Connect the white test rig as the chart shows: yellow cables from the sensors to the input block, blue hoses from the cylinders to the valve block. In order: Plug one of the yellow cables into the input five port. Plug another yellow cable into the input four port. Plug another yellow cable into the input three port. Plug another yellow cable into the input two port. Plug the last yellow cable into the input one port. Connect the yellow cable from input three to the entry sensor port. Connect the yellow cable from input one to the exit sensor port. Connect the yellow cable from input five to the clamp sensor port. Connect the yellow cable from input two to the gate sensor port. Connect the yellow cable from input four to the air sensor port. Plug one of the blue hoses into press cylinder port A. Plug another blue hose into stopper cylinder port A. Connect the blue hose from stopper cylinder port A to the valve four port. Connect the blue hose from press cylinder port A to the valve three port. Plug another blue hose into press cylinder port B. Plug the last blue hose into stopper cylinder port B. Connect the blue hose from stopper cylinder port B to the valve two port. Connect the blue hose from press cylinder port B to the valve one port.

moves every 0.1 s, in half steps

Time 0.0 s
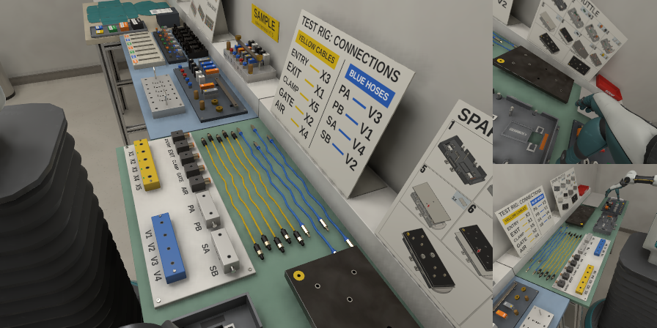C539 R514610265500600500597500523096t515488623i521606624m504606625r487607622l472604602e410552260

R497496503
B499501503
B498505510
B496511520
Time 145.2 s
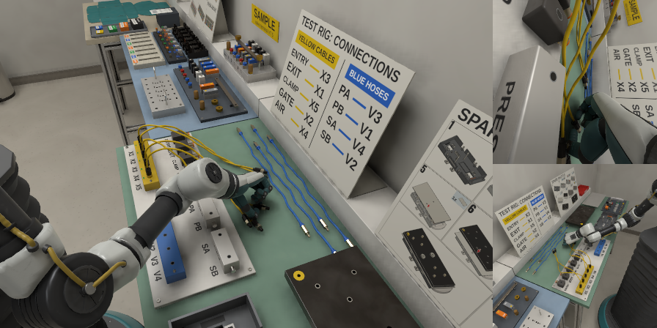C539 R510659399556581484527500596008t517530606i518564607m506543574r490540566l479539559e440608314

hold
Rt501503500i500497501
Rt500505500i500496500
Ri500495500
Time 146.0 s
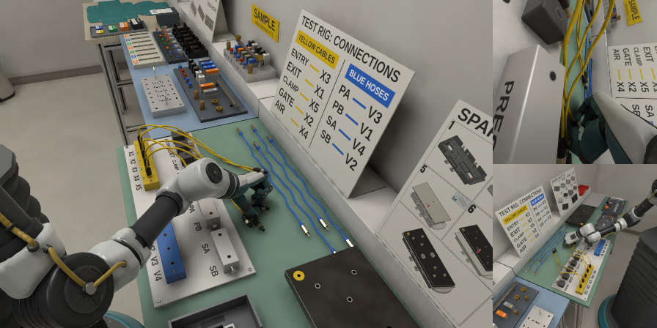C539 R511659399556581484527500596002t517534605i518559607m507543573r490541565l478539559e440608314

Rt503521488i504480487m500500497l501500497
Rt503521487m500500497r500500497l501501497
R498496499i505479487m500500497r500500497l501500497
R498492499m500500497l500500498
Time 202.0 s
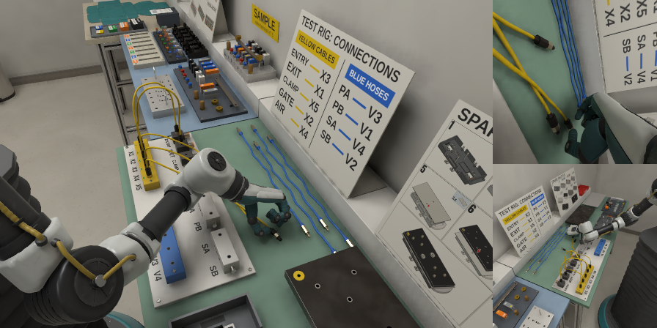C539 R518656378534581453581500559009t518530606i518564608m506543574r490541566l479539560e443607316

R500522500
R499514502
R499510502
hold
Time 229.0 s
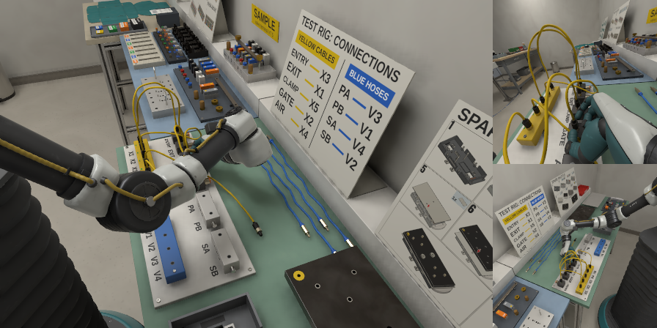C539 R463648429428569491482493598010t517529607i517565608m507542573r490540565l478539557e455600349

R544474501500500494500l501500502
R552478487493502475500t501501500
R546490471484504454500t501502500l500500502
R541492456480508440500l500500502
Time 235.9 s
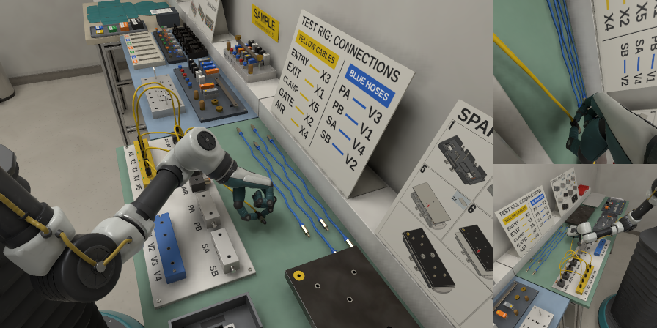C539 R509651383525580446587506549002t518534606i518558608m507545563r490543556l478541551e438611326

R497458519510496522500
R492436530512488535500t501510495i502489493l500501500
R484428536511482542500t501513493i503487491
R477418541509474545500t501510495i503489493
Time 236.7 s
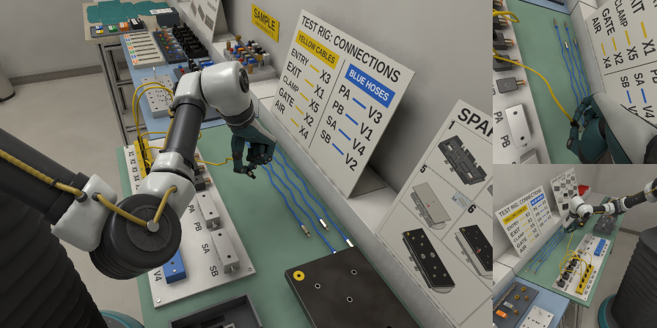C539 R500626396492590457553540575002t517535606i520558608m507545563r490543556l478542551e464592325

R453454544515460559500t503521487i503479484
R449472543521464561500
R445490542525466562500i505479485
R440508538530472563500
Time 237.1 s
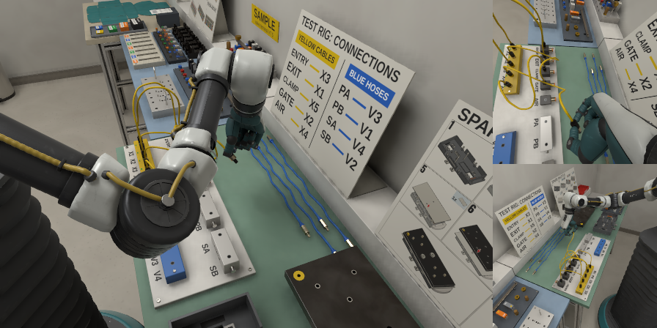C539 R490622404467587464515542589002t517534606i518558608m507545563r490543556l478542551e471583327

R436522540534474564500
R433536537537480561500
R429546536541484560500
R430550532542492555500
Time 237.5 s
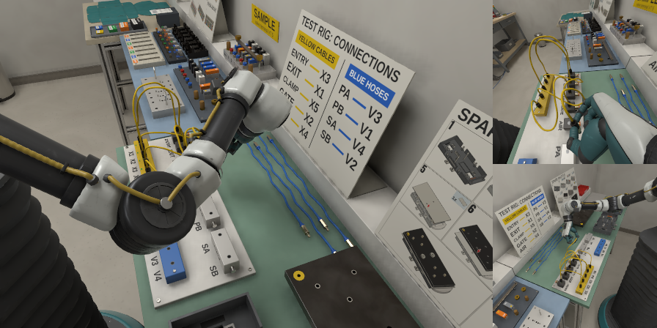C539 R476629412437575478489519597002t517534606i518558608m507545563r490543556l478542551e469587330

R437548527537496549500
R452548519528500535500
R468548512517502520500
R485540505509502508500
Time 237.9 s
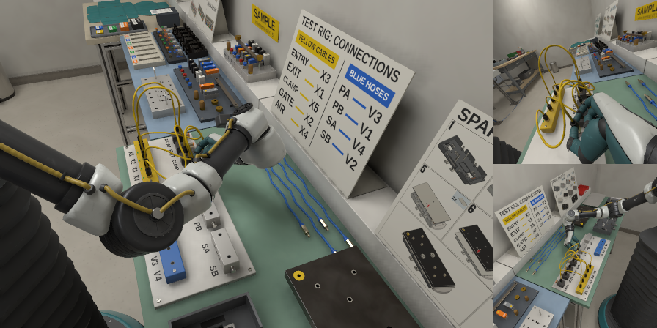C539 R467638416422562490486500599002t517534606i518558608m507545563r490543556l478542551e463594333

R493530502503500503500t503519488i504481486
R498514499t503515491i504484489m500501499r500501499l500500499
Rt502511494i502488492m500501498
R498498499t501509495i502490493m500500499
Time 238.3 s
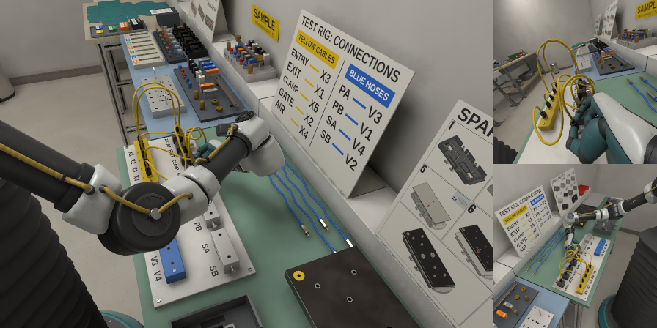C539 R467641416422562490486499599003t518534606i518558608m507546561r490544555l477542550e461596335

hold
Ri502490494m500500501
hold
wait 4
R500504500502498504500
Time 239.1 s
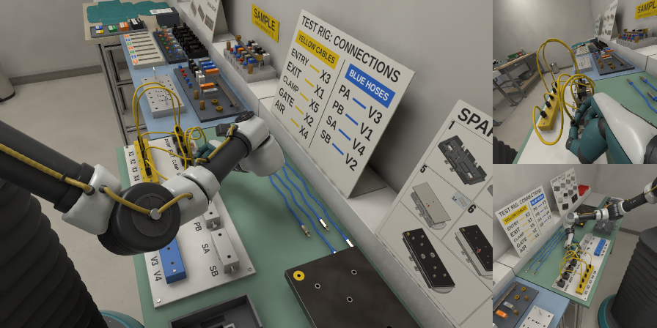C539 R467641416422562490486499599003t518534606i518558608m506546562r490544555l477542550e461596335

R500510500503496508500
R499512502
R497510503
R497506500500500500500t500511495i502489495r500500501l501500501
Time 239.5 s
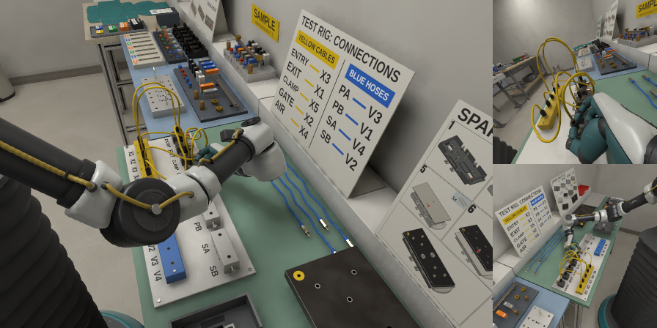C539 R467644416420559489485497599003t518534606i518558608m506546562r490544555l477542550e461596339

R498506499
R498504499
R498504499
R500504500t501514492i503487492
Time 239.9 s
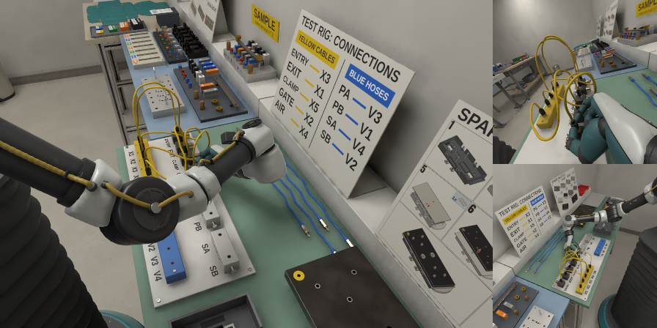C539 R467645416420559490485497599003t518534607i518558608m506546562r490544556l478542551e460597340

Rt501517491i503485491
Rt502519489i504483489
Rt501521487i504481487
Rt502523486i505479486
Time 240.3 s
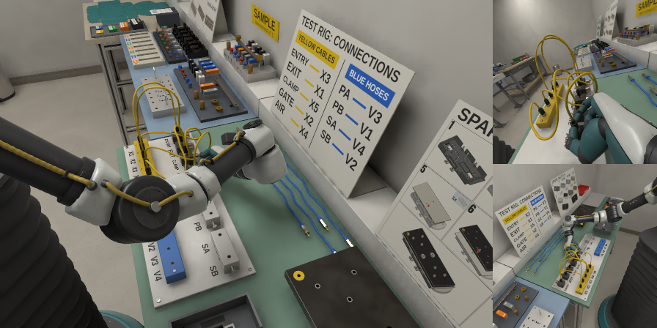C539 R467645416420559489485497599003t519534607i518558608m506546562r490544556l478542551e460597341

Rt502524485i505479485
hold
Ri505478484
R498502499
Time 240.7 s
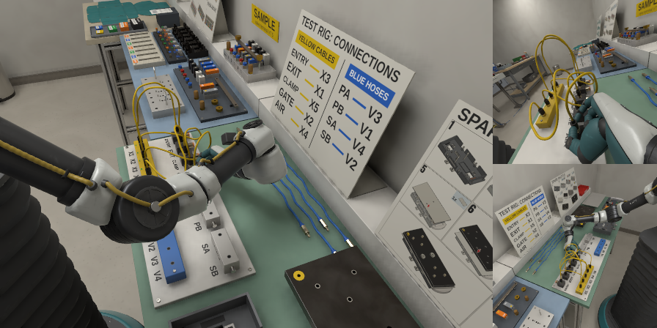C539 R467645416420559489485497599002t519534607i518558608m506546562r490544556l478542551e460597341

R498504499503500500500
R500506497504500501500
R498508496504500501500
R498510496504500501500
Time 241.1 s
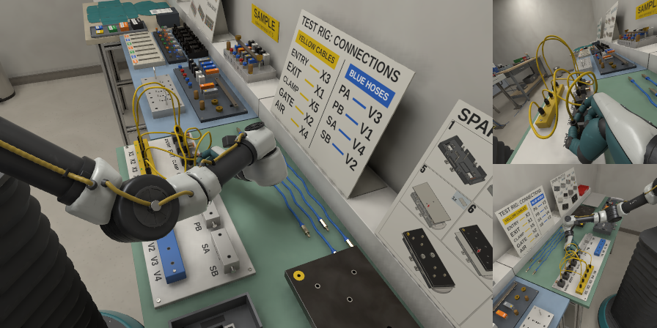C539 R468646416419559491485494599002t519534607i519558608m506546562r490544556l478542551e460597341

R498512496503500500500
R498514496503500500500
R498516496503500500500
R498518493503500500500
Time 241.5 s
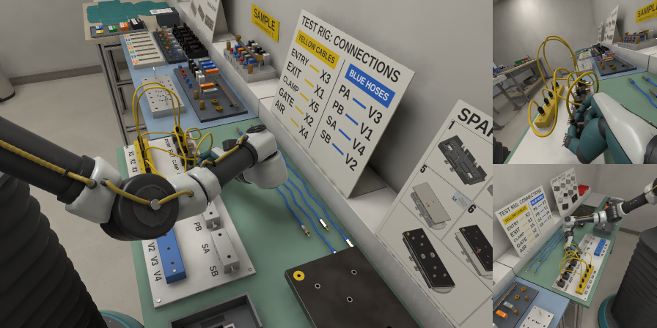C539 R468647416419559493484491598002t521534607i519558608m506546562r490544556l478542551e460597342

R498516493503500500500
hold
R497512495500502500500
hold
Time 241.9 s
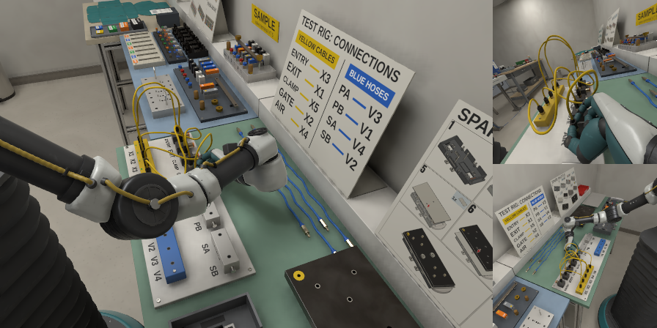C539 R468648416419559494484488598002t521534607i519558608m506546562r490544556l478542551e460597342

hold
R498506496497500500500
R498502499t499518489i503483489m500499502r500499501l501499501
R497496500t497507496i501495496m500498507r500499504l501499503
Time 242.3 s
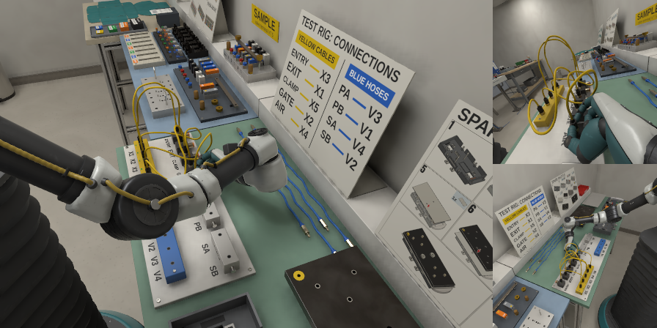C539 R468648416419559494485489598002t521534607i519558608m506545564r490543557l478542552e460597342

R497492503t496497500i499505499m500500508r500496507l501497506
R500490503t496495501i498507500m500499509r500498507l501498507
R507490504t497495501i499507501r500499505
R526482504t499497499i500503500m500500502r500500502l500500502
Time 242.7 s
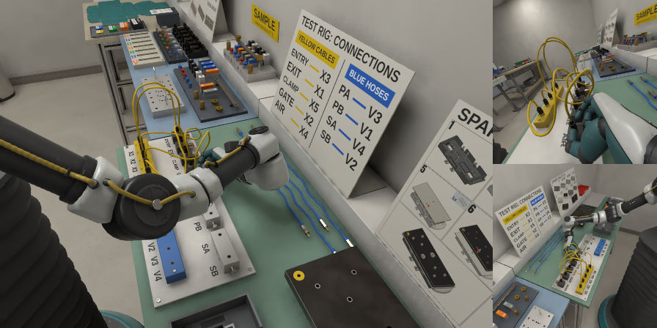C539 R469647416419558494485489598009t517530608i518565608m507543574r490540565l479539559e460597342

R544474501502502501500t500499499m500500501r500500502l500500501
R553474494515514508500t500501499i500499500
R551482481527528515500
R537490464538534520500
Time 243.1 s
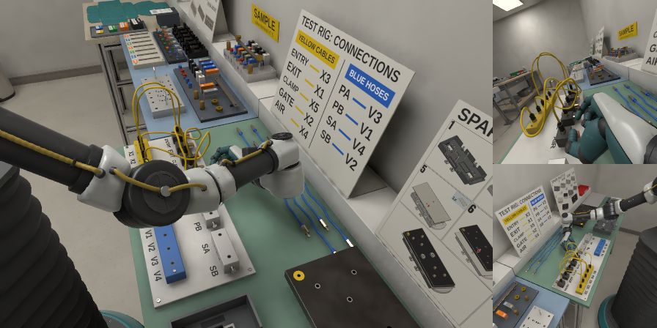C539 R479643415416553510497478597009t517530606i518564608m507543574r490540566l479539559e464592344

R520490456545532521500
R501488466539524516500
R491484486523512510500
R492484512494494498500
